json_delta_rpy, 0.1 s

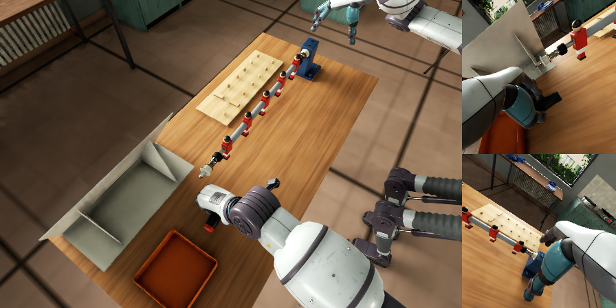R 689 -75 1064, 0 0 -100, 100 0 0, 119, tips 21 -14 152, 30 130 154, 6 130 155. L 681 648 880, 0 0 -100, -100 -4 0, 24, tips 22 -34 153, 33 -79 154, 9 -78 154. Camera 502 851 1619, 30 -45 -84, -82 -57 1

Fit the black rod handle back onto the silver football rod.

{"left": {"position": {"x": 18.5, "y": 12.7, "z": 9.8}, "rotation": {"roll": -0.1, "pitch": 0.0, "yaw": -0.4}, "grip": 0.07}}
